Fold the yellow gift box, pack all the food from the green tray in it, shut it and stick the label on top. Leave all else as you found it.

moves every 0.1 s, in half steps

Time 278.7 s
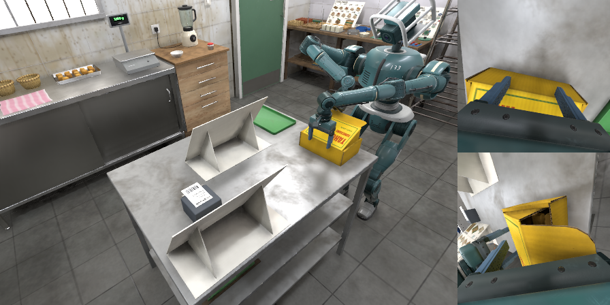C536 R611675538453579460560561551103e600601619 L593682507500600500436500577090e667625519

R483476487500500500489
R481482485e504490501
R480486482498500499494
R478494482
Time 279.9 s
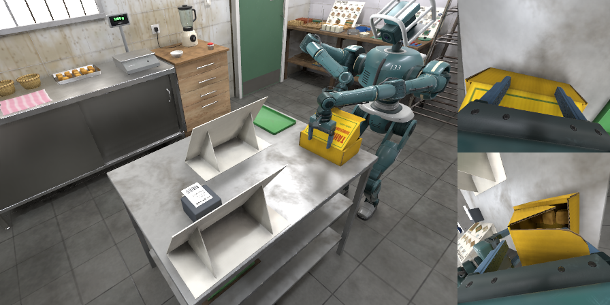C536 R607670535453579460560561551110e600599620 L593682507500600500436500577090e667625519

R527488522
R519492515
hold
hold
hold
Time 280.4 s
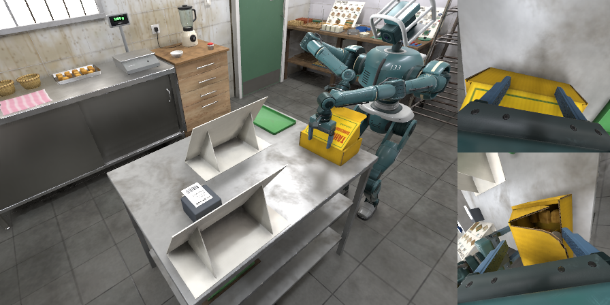C536 R610668538453579460560561551110e601597621 L593683507500600500436500577090e667625519

R505494504504496486500
R510488509508492471500
R511482513507490467500e486506544
R513482514505490468500e487508540
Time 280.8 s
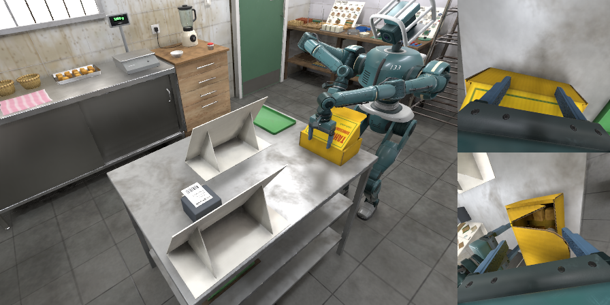C536 R612666540469587462567549556110e599598627 L593683507500600500436500577090e667625519

R514478510505492468500e489510532
R512478509505492466500
R508478508503492466500
R506478510503494468500
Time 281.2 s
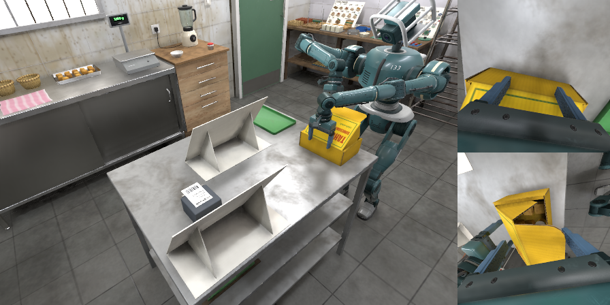C536 R614661542493593464573530562110e596602634 L593683507500600500436500577090e667625519

R506478508502496469500
R505478505502496471500
R501488502501498482500
hold
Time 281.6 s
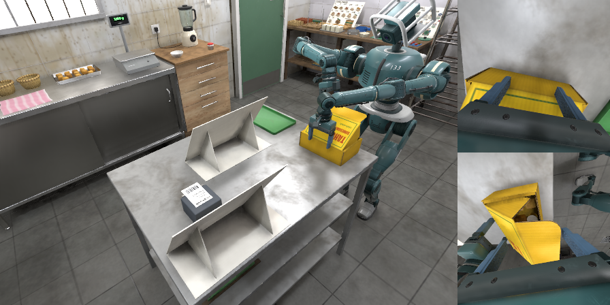C536 R615657543512593465576514564110e594606637 L593683507500600500436500577090e667625519

hold
R500500500
hold
R493500494
R487502488
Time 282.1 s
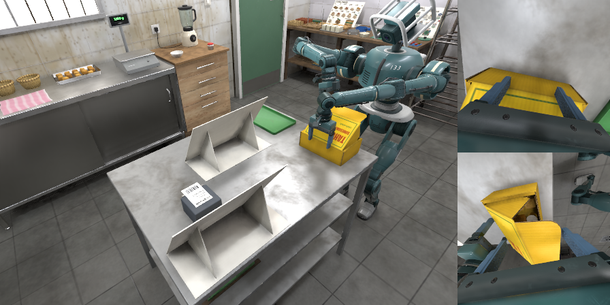C536 R615657543512593465576514564110e594606637 L593682507500600500436500577090e667625519

R490512491499500504500
R493524496496500507500
R495530496493500509500
R491530493491500510500
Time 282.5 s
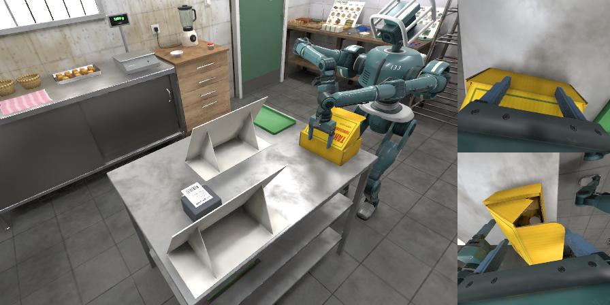C536 R613661541509592463575518564110e593607636 L593682507500600500436500577090e667625519

R488528491488500515500
R485526488485502519500
R483524487487502517500
R481522485489502518500
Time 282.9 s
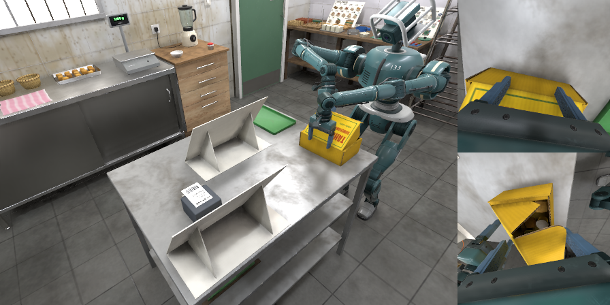C536 R611666539499589455572532561110e593609637 L593682507500600500436500577090e667625519

R478522482492502521500e503494488
R478518482492502521490e505492483
R478514482494504521500e505490483
R479514484495504519484
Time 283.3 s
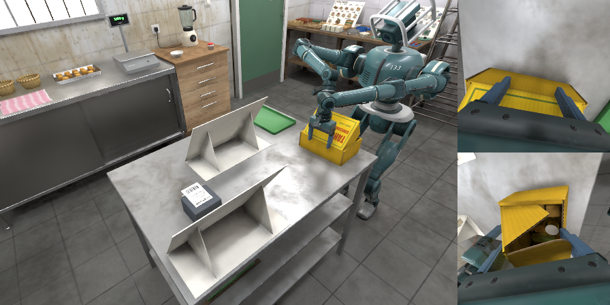C536 R607671536485586450568545558100e594607634 L593682507500600500436500577090e667625519

R483514485495506519500
R485512488495506517489
R485510488496504514500
R485510488498504508500
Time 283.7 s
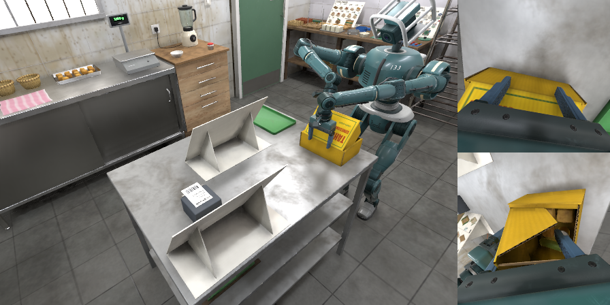C536 R604672533473581448563556554081e594607631 L593682507500600500436500577090e667625519

hold
R495504495
R497502497500500500500
hold
hold
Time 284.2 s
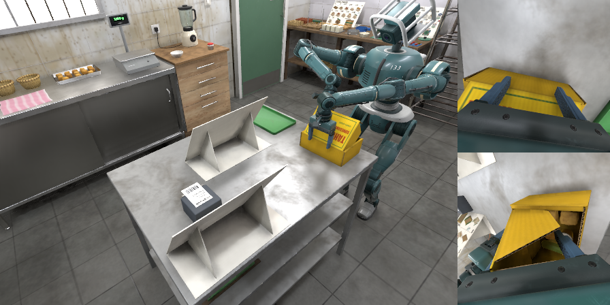C536 R602673532471580447562558553081e594607630 L593682507500600500436500577090e667625519

R500500500500502500507
R509482507501504502500
R519462514503504505507
R526452518504506509500
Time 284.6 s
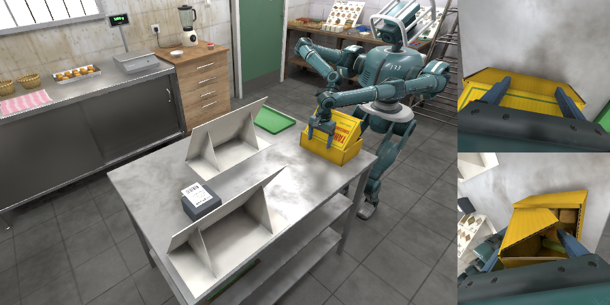C536 R604669534468580449562559552094e595605630 L593683507500600500436500577090e667625519

R528450520503508513500
R531450523504510516500e525450490
R532450525504512516500
R538452529504512516500
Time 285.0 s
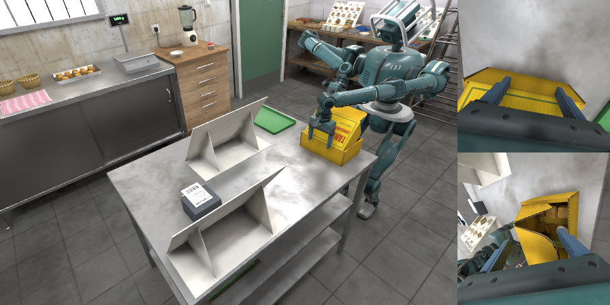C536 R610658538456577453559564549094e600595628 L593682507500600500436500577090e667625519

R537460531505510514503
R523476521
R509492507501502502495
hold
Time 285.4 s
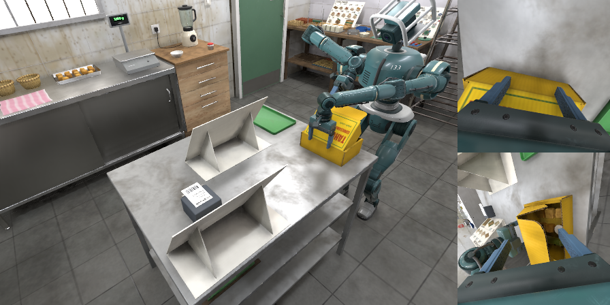C536 R615653543449574457557567548092e604590627 L593683507500600500436500577090e667625519

hold
hold
hold
R501502502500500500486
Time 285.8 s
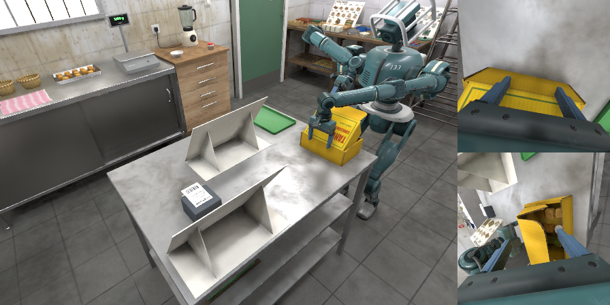C536 R615653543449574457557567548087e604590627 L593683507500600500436500577090e667625519

R505504504498500499471
R505504504498502501500
R508502502499502502474
R508502502499500502500
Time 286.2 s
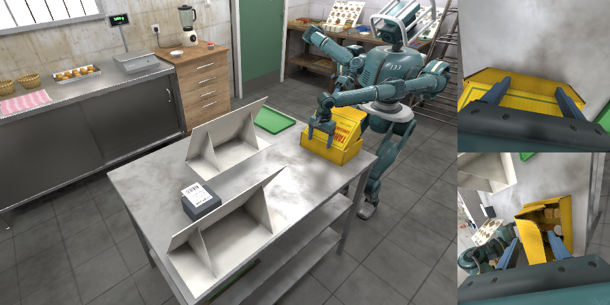C536 R617653543448573457556568547051e604590626 L593683507500600500436500577090e667625519

R506500502498500501478
R504500501
R504498499
R506500502499500502500
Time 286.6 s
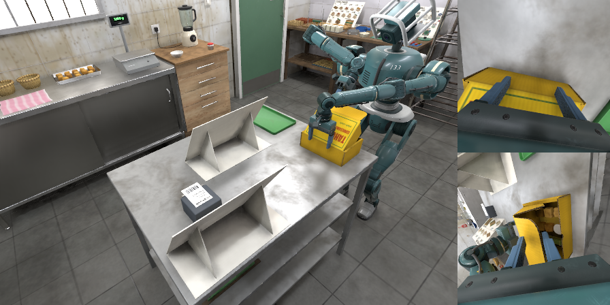C536 R618653543447573456556569546034e605589626 L593683507500600500436500577090e667625519

R505506504
R507516504496500505500
R509526507493500509500
R509530507490500514500
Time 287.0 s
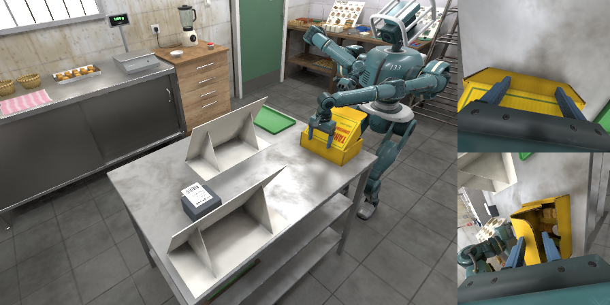C536 R619657545444568453552573544034e605590624 L593683507500600500436500577090e667625519

R505530504488500513500e507504473
R502532501488500513500
R500534500488500513500
R498532499490500514500
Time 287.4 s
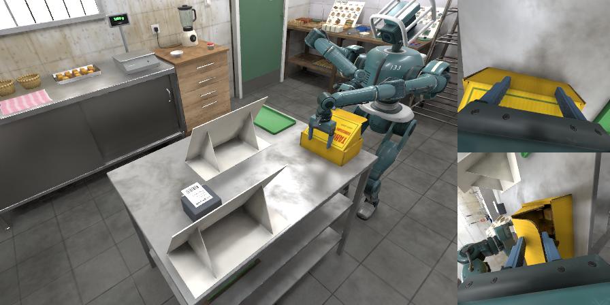C536 R620664545437557447544582536034e606592617 L593683507500600500436500577090e667625519

R497530497491500512500
R493530494493500509500
R488532491496500507500
R484532489
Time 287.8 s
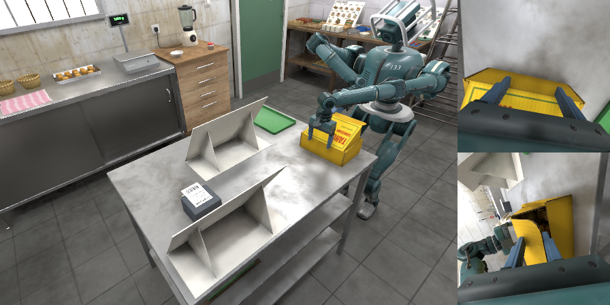C536 R620669545433549444537587531036e606596611 L593682506499600499435500576090e667625519

R481534486
R479532486506502493500
R476530483509502490497
R474528482512502487500
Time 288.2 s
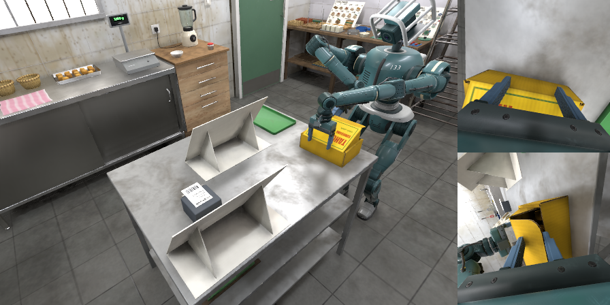C536 R619672544434549443538587531037e605599609 L592682504497600497434501575090e667625519

R474526480515502483500
R474522480514504485505
hold
hold
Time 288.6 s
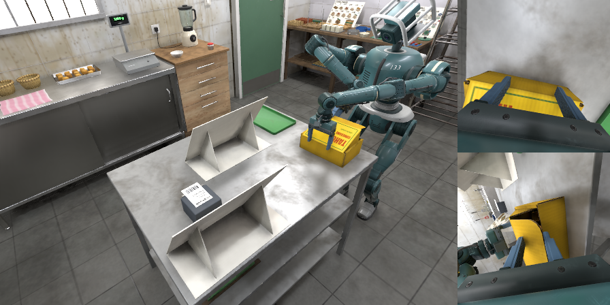C536 R619673544436553445541585535037e605599610 L592682503496600496434501575090e667625519

R486508492509504490514
R498500501511504489525e500486515
R508494508
R519490515508502492517
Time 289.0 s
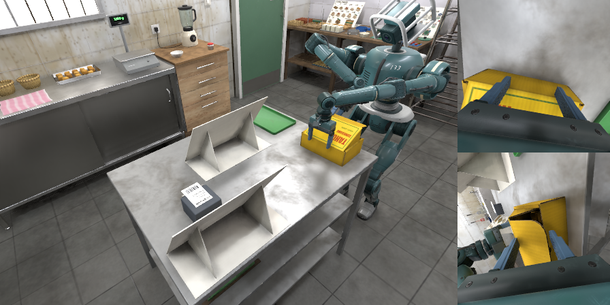C536 R621672546438558448544581537066e605597612 L593682507500600499436500577090e667624518

R527488522507500491500
R532486527507500491500
R535484530506500493500
R536484528504500495500
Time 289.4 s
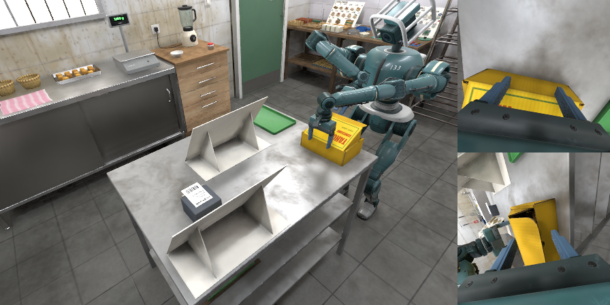C536 R627669552441563450548577541070e606594614 L593682507500600500436500577090e667625519

R522492518503500497500e510486501
R509498507
hold
hold
hold
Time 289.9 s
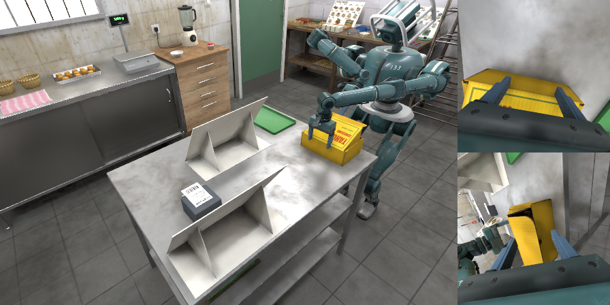C536 R629668553441564451549576542070e607592614 L593682507500600500436500577090e667625519

R491498493506496485515 L502500501
R483494487514492471529 L503500503
R478494483516492465500 L503500503
R478496482514490464527 L503500503
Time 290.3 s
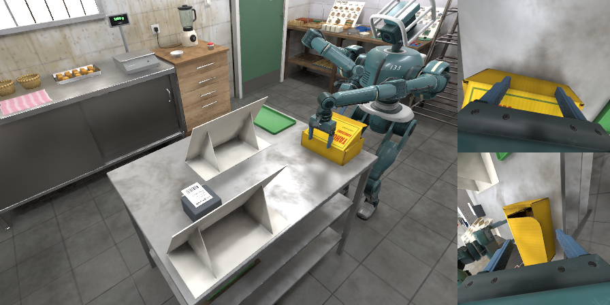C536 R627667551455577455559563549092e602594624 L594683507500600500437500577090e668624517

R476498481512490464500 L504500501
R476502483512492464500
R481508485514494464500
R487510488513494466500
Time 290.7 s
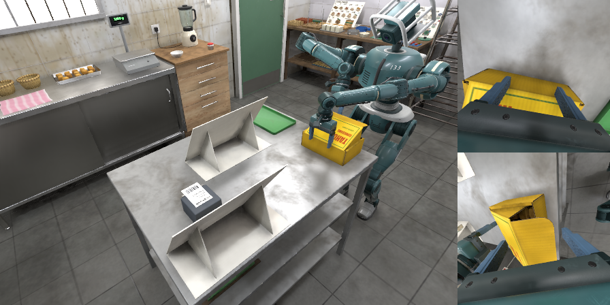C536 R622668547480590461570540558110e597600632 L594682507500600500436500577090e669623516

R486510490510496472500
R486510490510498478500
R487512488511500482500
R489510487509500488500
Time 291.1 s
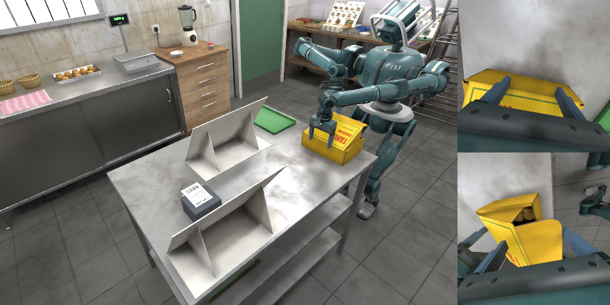C536 R619670545498595469575522562110e594606632 L594682507500600500436500577090e668623516

R490510491500500500500
R492510492491500512500e504490501
R489514493489500518500
R488514491492502521500
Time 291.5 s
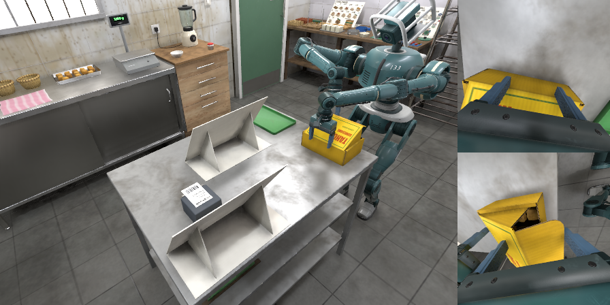C536 R618672543493594466574528562110e595605631 L594682507500600500436500577090e668623517

R486514490494504521500
R489514489497504520500
R487514488498504516500
R485512486498504514500
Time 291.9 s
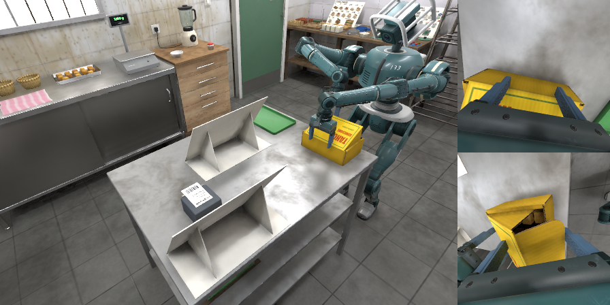C536 R615675541480591464571539559110e596604627 L594682507500600500436500577090e668623517

R483512487499502512500
R483512487500502508500
R481512486
R483512487
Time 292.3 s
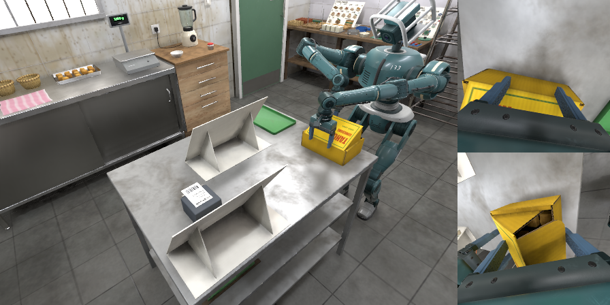C536 R612678538474590464569543558110e597605624 L594682507500600500436500577090e668623517

R488506491
R495502496
hold
hold
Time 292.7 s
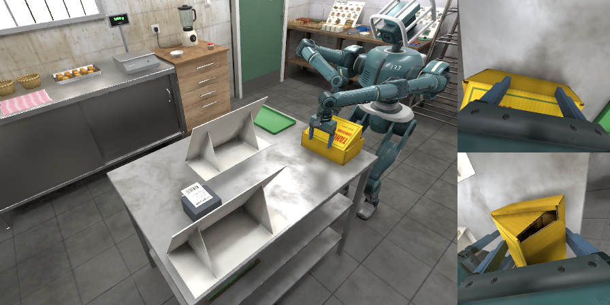C536 R610679537474590464569543558110e597606623 L594682507500600500436500577090e668623517

R497494497501500496500
R497486497502498492496
R497482497500496492500
R497482497496496493492
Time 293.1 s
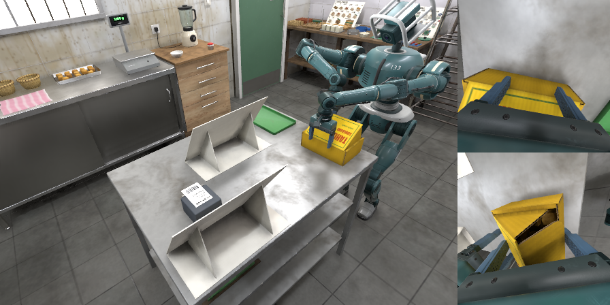C536 R610676536479591464570540559104e596606624 L594682507500600500436500577090e668623517

R493484496496496493500
R491488493498498493490
R488494491496500499500
R487502488495500505490 L502500507502502499500
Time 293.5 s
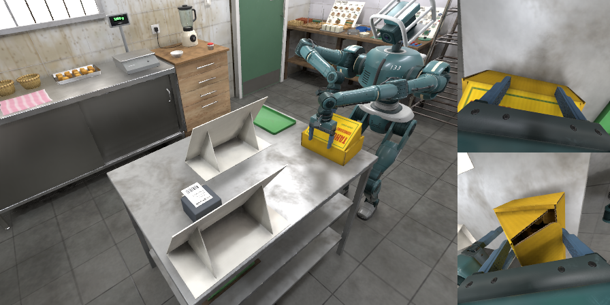C536 R609674536482591462570539560099e596606626 L594682506499600499435500576090e668624517

R483504487492502512490
R481506486490504520490
R479504484487506523490e511484484
R476500481487508525490e512484480
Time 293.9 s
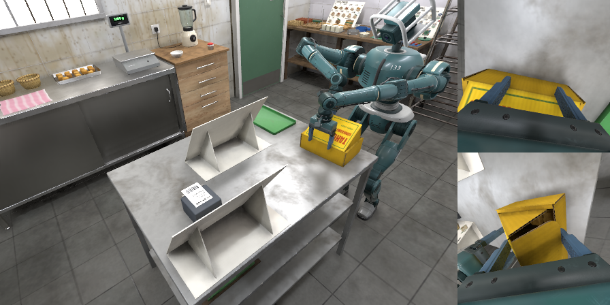C536 R608675535471586459566550557095e597604625 L593682505498600497433501574090e668624517

R474496480486508529490e508494477
R471494478483508533490e506500477
R470492475481508532490e507502475
R466492474479508532490e507504473
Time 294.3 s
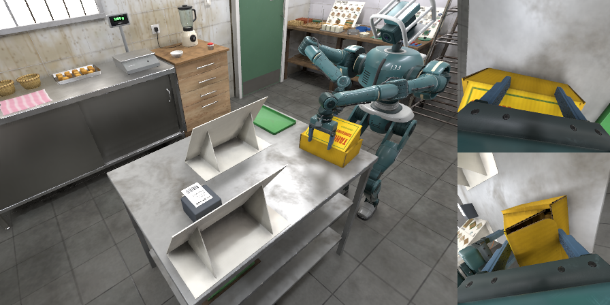C536 R608675535456578456558562552089e599602621 L592682503496600496432501573090e668624517

R462492471477508531490
R458492470478508529490
R460492470485506519490
R464494473493504504500
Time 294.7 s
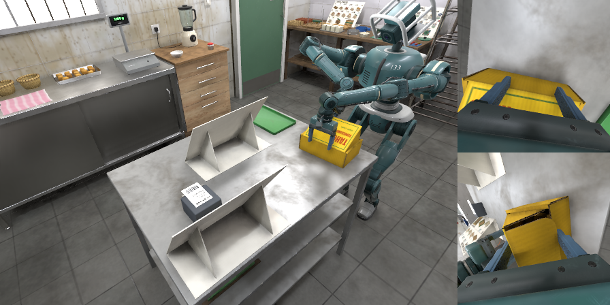C536 R608675535451574454555567550086e600602619 L592682502496600495431501572090e669623516

R470492479497504495500
R477492485501504490504
R484496489502502486500
R489498493502500484509
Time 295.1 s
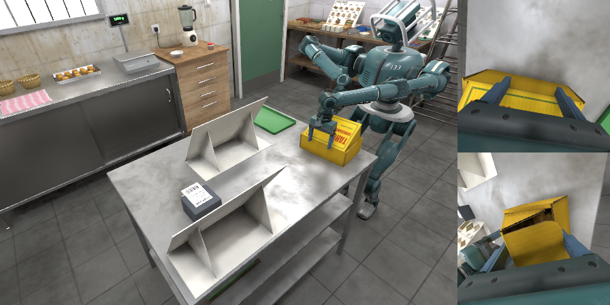C536 R608674535461583460562556555099e599601621 L593682505498600497433501574090e668623517

R497488497499500487500
R504482501498500491506
R507484504
R511490507496500499500
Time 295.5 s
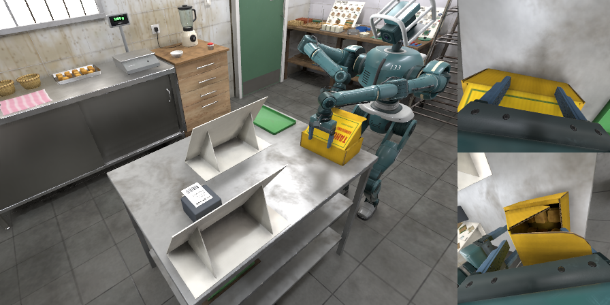C536 R610672536466586461566551556104e598601623 L594682508500600500436500576090e668623517

R511496507
hold
hold
hold
